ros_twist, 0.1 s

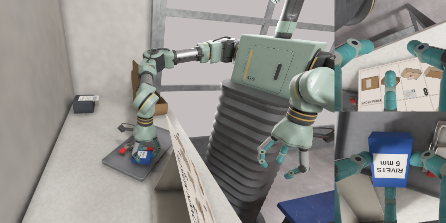R 542 -195 51, 0 0 -100, -96 -28 0, 54, tips 0 -35 146, 30 18 146, -30 17 146. L 367 212 201, 0 -1 -100, 35 94 -1, 52, tips 0 34 147, 30 -17 147, -30 -17 147. Base. Camera 895 287 549, -62 -65 -44, -75 66 8

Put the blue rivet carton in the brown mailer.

right_twist: {linear: {x: -0.001, y: -0.005, z: 0.121}, angular: {x: 0.00, y: 0.00, z: 0.00}}
right_gripper: {position: 0.039}
right_thumb: {thumb_x: 0.000, thumb_y: 0.000, thumb_z: 0.000}
right_index: {index_x: 0.000, index_y: 0.000, index_z: 0.000}
right_middle: {middle_x: 0.000, middle_y: 0.000, middle_z: 0.000}
left_twist: {linear: {x: 0.000, y: 0.000, z: 0.000}, angular: {x: 0.00, y: 0.00, z: 0.00}}
left_gripper: {position: 0.053}
left_thumb: {thumb_x: 0.000, thumb_y: 0.000, thumb_z: 0.000}
left_index: {index_x: 0.000, index_y: 0.000, index_z: 0.000}
left_middle: {middle_x: 0.000, middle_y: 0.000, middle_z: 0.000}
cmd_vel: {linear: {x: 0.000, y: 0.000}, angular: {z: 0.00}}
